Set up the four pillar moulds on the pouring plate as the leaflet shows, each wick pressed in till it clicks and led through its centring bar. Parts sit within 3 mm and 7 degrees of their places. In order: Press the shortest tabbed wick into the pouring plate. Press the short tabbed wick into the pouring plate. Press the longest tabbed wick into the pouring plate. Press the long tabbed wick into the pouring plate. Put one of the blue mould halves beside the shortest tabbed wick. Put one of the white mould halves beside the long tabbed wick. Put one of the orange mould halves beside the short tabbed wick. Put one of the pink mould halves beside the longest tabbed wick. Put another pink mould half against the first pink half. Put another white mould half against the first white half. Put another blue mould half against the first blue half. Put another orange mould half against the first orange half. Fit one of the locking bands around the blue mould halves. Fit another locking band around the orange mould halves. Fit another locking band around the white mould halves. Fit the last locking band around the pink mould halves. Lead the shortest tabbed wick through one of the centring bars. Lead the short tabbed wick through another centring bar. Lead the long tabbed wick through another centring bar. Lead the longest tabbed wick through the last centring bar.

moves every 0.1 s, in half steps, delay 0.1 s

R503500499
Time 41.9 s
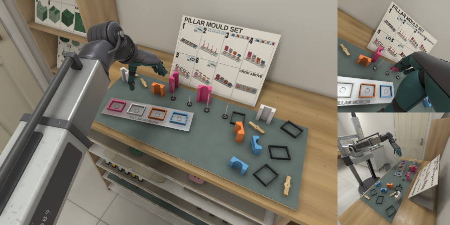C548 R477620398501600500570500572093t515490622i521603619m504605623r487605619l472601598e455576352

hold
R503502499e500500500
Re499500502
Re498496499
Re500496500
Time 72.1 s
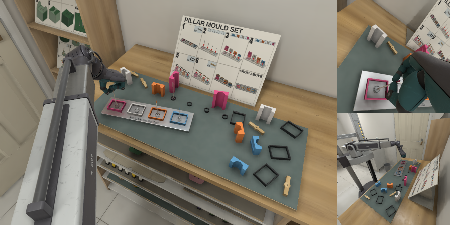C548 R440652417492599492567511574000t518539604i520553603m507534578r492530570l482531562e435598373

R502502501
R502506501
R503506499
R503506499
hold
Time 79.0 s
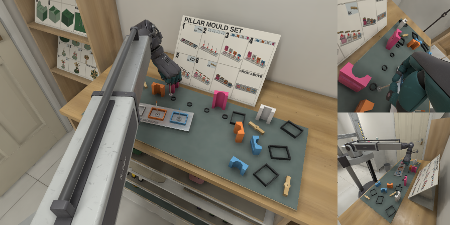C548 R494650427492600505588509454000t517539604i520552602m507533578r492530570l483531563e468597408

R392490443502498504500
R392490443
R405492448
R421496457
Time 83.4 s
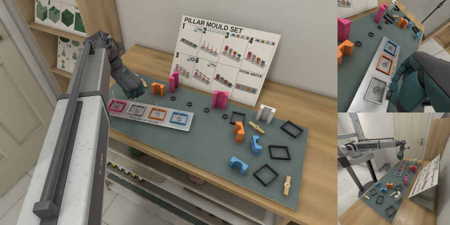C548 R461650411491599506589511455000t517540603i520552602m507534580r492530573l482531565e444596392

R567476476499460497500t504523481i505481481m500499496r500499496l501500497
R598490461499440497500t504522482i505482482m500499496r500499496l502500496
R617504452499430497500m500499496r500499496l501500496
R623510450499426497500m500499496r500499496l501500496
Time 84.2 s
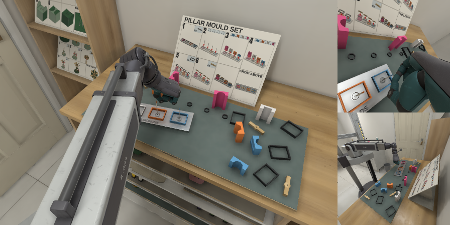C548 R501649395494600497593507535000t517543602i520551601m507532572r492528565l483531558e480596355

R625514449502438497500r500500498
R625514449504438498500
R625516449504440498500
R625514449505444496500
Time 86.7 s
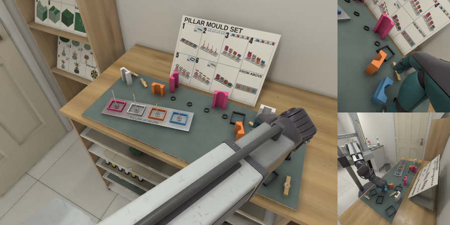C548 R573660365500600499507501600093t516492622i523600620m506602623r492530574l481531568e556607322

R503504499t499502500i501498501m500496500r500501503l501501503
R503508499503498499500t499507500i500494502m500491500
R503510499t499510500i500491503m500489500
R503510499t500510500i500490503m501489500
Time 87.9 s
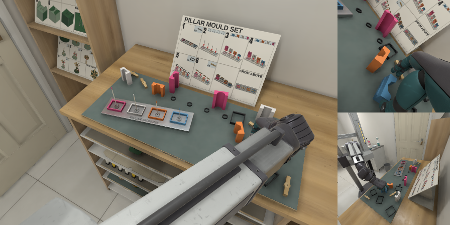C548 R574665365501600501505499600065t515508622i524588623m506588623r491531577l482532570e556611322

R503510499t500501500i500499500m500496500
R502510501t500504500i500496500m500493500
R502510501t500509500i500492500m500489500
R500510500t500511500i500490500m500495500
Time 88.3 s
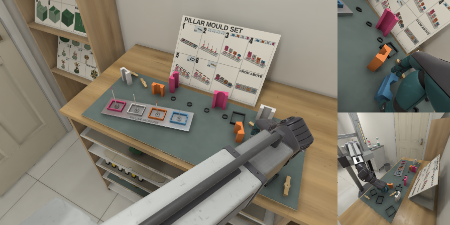C548 R574667365500600501505499600059t515510622i524585623m506583623r491531578l482532570e557613322

Rt500499500i500496500m500499500
R502504501t500496500i500501500
R502504501t500503499i500498500m500495499r500500498l501500500
Rt501512498i499494500m500492499r500499496l501499497
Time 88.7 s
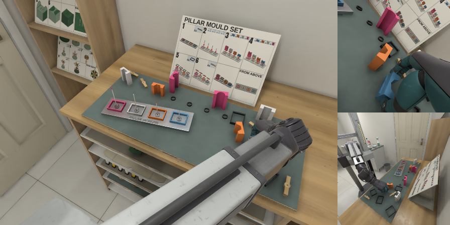C548 R574668365500600501505499600056t515510622i524581623m506581623r491531578l482532570e557614322

Rt501518497i499491499m500490498l502499496
Rr500499496
Rt501518497i499489499m499488498r500499496l502500496
Rr500499496l501500496
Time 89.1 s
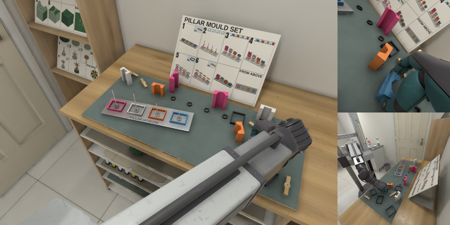C548 R574668365500600501505499600051t515513622i523579623m507579623r492530574l483531566e556614322

R503496499r500499496l501499496
R503488499r500499496l501499496
R500478500t500519496i500491499r500499496l501500496
R500470500r500499496
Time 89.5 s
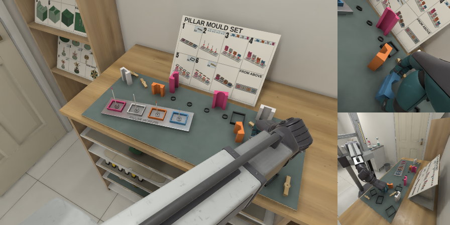C548 R574666365500600501505499600051t516512622i523579623m506578623r492529570l484530561e556612322

R502468501r500499496
R503474499r500500496l500501498
R502484501
R502492501
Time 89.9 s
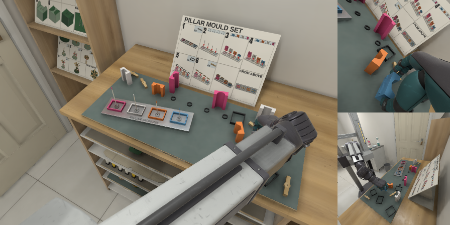C548 R574660365500600501505499600051t515513622i524579623m506579623r492528566l484531557e556607321

Rr500501497
hold
hold
R501480503500502500500
R499456513500510500500
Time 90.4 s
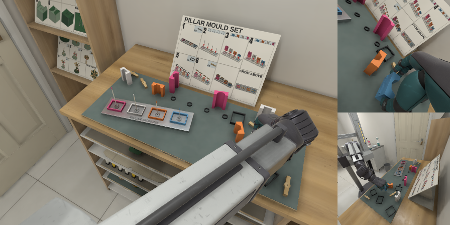C548 R574660365500600501505499600051t515513622i524579623m506579623r492529564l483531556e556606322

R492438542500528500500
R482436572498550499500
R470448598498566499500
R458464610501574498500
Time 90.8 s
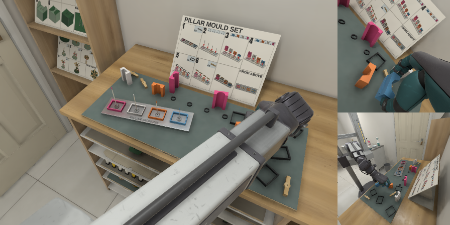C548 R571647376501600500530500595051t515513622i524579623m506579623r492529564l483531556e546596334

R446482612502578497500
R432492607501578498500
R417496593499574497500
R403498578499572497500
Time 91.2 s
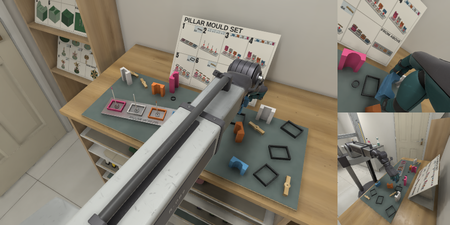C548 R559644398501600500576500565051t515513622i524579623m506579623r492529564l483531556e524593358

R390500555499570497500
R382502537500568500500
R378506516500564500500
R376512499497562501500
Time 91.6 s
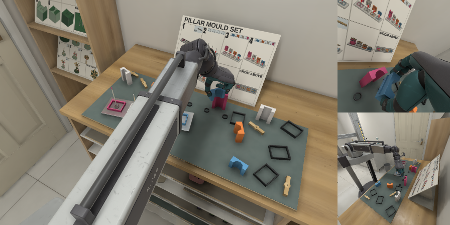C548 R536643408502600500598498521051t515513622i524579623m506579623r492529564l483531556e498594376

R383526484497558501500
R396540477496550502500
R423554477498536503500
R448560482498524503500
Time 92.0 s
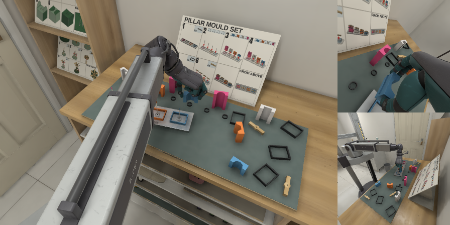C548 R512649405502600499599498483051t515513622i524579623m506579623r492529564l483531556e479600382

R475552488498514503500
R491538495
R501518498
R501506498
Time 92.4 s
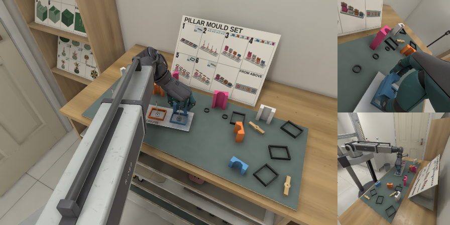C548 R507659403500600498597499474051t515513622i524579623m506579623r492529564l483531556e477607383

Rt499518497m500488497
hold
hold
R500504496497500501500
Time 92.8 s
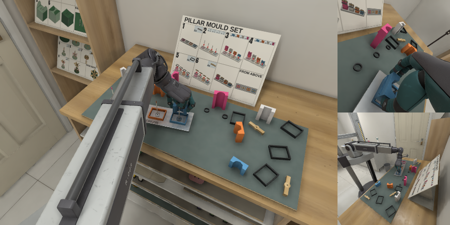C548 R507659403500600498597499475051t514513622i524579623m506579623r492529564l483531556e477607382

R499506490
R499508490
R500508491
R502510497t501519496i499491500m500488497
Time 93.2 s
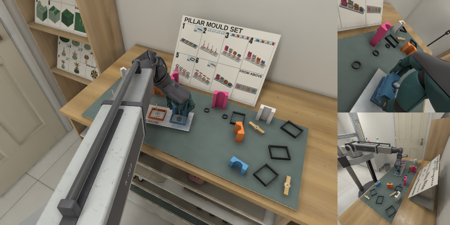C548 R506661402500600497597499475051t514513622i524578623m506578623r492529564l483531556e476608381

R503510499
R503512499
R503514499t501514498i499493500m500491498
R503514499t500505500i500497500m500497500r500500499
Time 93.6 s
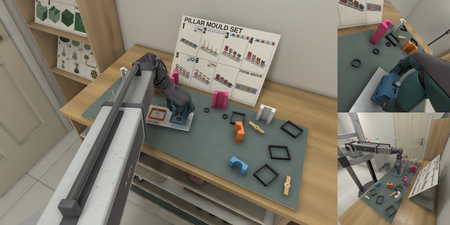C548 R506663401500600497597499475051t514513622i524579623m506579623r492529564l483531556e476610381

R503510499t500499500i500500499m499500500r500500501
Ri500501500m500501500r499500500
Rt500499500i500501500r500500499
Ri500501500m500501500r500500499
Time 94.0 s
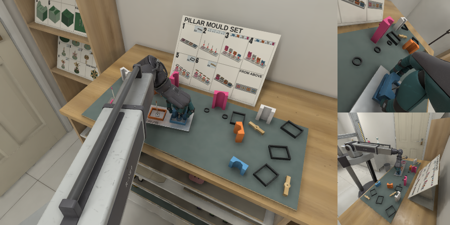C548 R506665401500600497597499475055t514511623i524581623m506581623r492529565l483531556e477611381

Rt500497500i500503500m500503500
Rt500494499i500507500m500508499r500500503l500499504
Rt501495499r499501507l499500505
Rt501498500i500504500m500504500r499501505l499500509
Rt501501500r499500503l500500505
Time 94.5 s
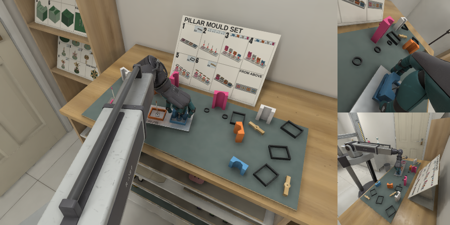C548 R507665401500600497597499475067t514505622i524587623m506588623r492529569l483531560e477611381

Rr500501503l500500506
R502496501r500501503l500500505
R502478501r500501503
R507454499r500501503l500501502
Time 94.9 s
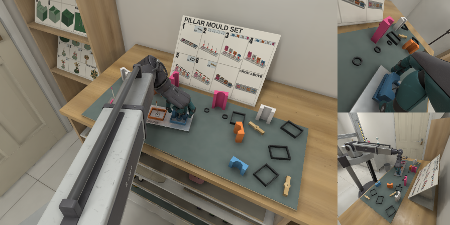C548 R506664401500600497597499475067t515507622i524588623m506588623r492531574l482531567e476610381

R531430499500502500500r500501503l501501502
R559418497500506500500t500499500i500501500m500501500l501501502
R592434497500510500500l500501502
R615460496503512499500
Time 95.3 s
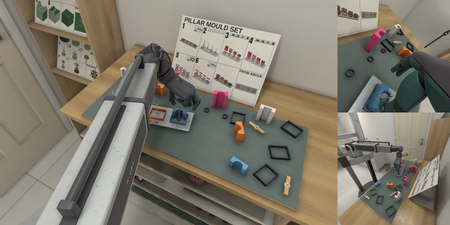C548 R514650401500600497596499472067t515506622i524588623m506588623r492532578l482531569e486598382

R629484495501512498500l500501501
R632496495501512498500
R631504496501512498500
R632508495501510498500
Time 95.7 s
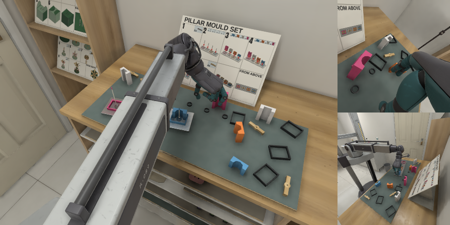C548 R540646400500600498593500464068t515506622i524589623m506589623r492532578l482532570e509596384

R632510495501510498500
R632510495501510498500
R629510495501510498500
R624510497501508498500
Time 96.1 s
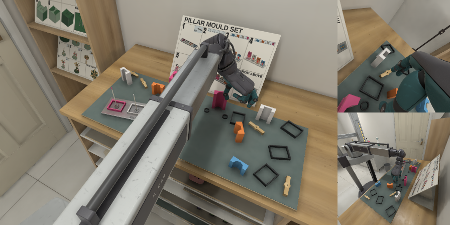C548 R567648399499600498590500457068t515506622i524589623m506589623r492532578l482532570e533598386

R608510497501506498500
R588512495501506498500
R559516497
R536518497501502498500
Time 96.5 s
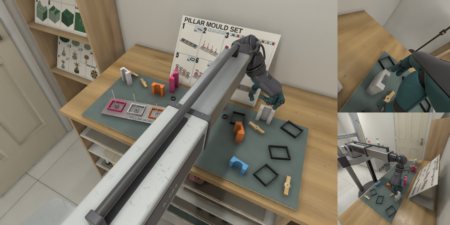C548 R588650398500600498588500452068t515506622i524589623m506589623r492532578l482532570e550600388

R514512499
hold
hold
R501514498503500499500
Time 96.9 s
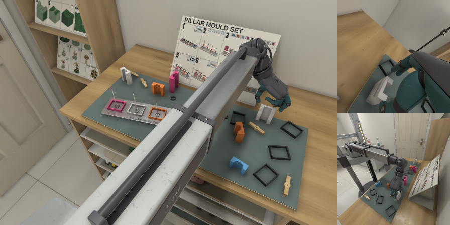C548 R590652398500600499588499452068t515506622i524589623m506589623r492532578l482532570e551601388

R502526497t500501500m500498500
R500530496t500505500i500497500m500495500
R502528497501498498500t500508500i500493500m500492500
R501522498t500511500i500491500m500490500
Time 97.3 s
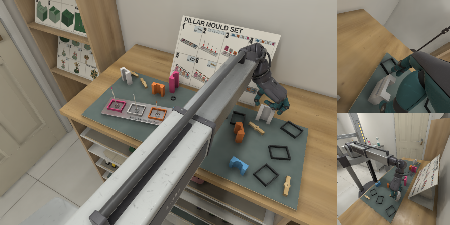C548 R590657398501600500588499452063t515508622i524587623m506586623r492532578l482532570e550606387

R501514498500500500500t500509500i500490500m500495500
R503506499t500495500i500495500m500499500
Rt500499500i500499500m500497499
R500504500t501508499i499497500m500493499r500499497l501499498
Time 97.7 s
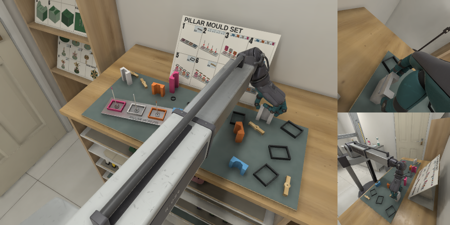C548 R591660398501600500588499452055t515511622i524580623m506581623r492532578l482532570e551608387

Rt501516498i499493500m500490498r500499496l501499496
Rt501516498i499491500r500499496l502499496
Rt500517497i499488499m500487497r500499496l502500496
Rr500499496l502500496
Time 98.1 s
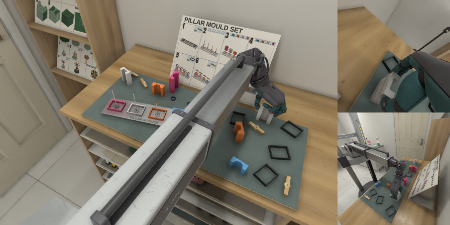C548 R590660398501600500588499452052t515513622i524580623m507579623r492531574l483531566e550608387

R503500499r500499496l501499496
R503492499t501518497i499490499m499489498r500499496l501499496
R503484499r500499496l500499496
R501472498r500499496
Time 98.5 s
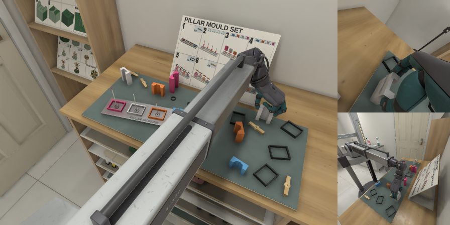C548 R591659398501600500588499452051t515512622i523578623m506578623r492529570l484530561e550607387

R501466498i500491499r500499496l500500498
R500470500r500500496
R502478501
R503486499r500500497l500501499
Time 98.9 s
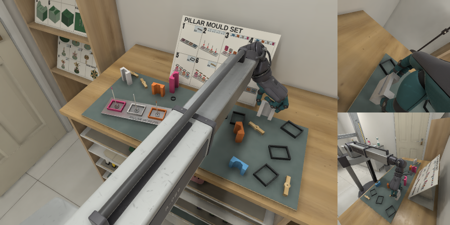C548 R590653398501600500588499453051t515512623i524578623m506578623r492529566l483530558e550602387

hold
hold
hold
hold
R497480501
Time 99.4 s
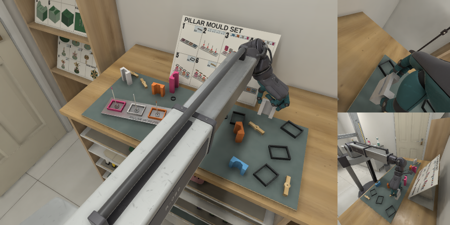C548 R590652398501600500588499452051t515512623i524578623m506578623r492529564l483531556e550601387

R491456504
R468434516500498500500
R442426529500494500500
R414438538500494500500
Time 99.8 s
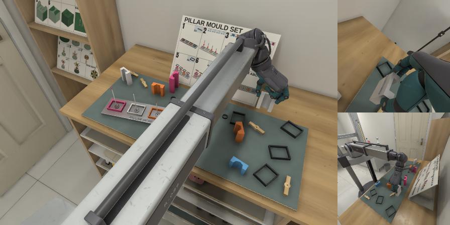C548 R584640401501600500589499454051t515512623i524578623m506578623r492529564l483531556e544591389

R397458543499494502500
R387478544499492502500
R384492542501492503500
R382500537501492503500
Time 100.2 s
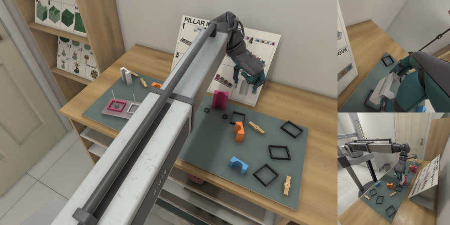C548 R561634410501600500591499459051t515512623i524578623m506578623r492529564l483531556e524586395

R383504532501492503500
R381506527499494502500
R378506525499494502500
R377506522499494502500
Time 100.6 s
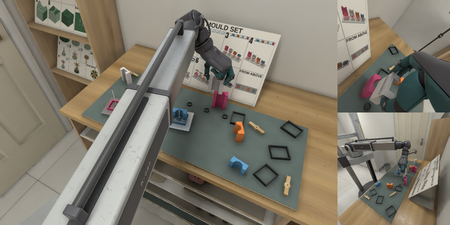C548 R535635416501600500593499463051t515512623i524578623m506578623r492529564l483531556e502587399

R378506516501494503500
R378506511501494503500t500519496r499500498
R377504506499494502500
R376504503499494502500
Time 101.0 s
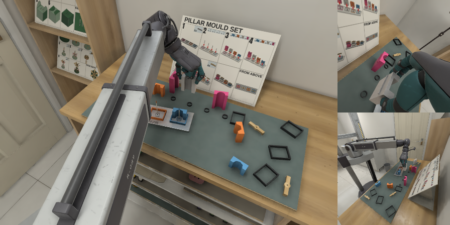C548 R509637419500600500595500467051t515513622i524578623m506578623r492529564l483531556e479588399

R376506499501494503500
R378508495501494503500
R380510489499494502500
R383520487499496502500
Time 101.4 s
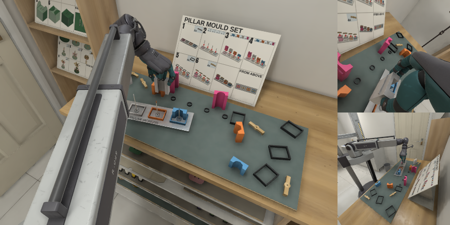C548 R483638418500600500596500471051t515513622i524578623m506578623r492528564l483531556e457589397

R392532484499496502500
R418544486
R446550490501498503500
R471546495
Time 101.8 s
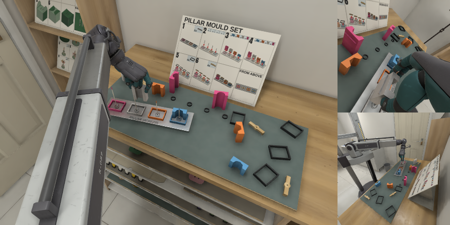C548 R464647415500600500596500473051t515513622i524578623m506578623r492528564l483531556e441596394

R490534497
R500516500
hold
R503500499
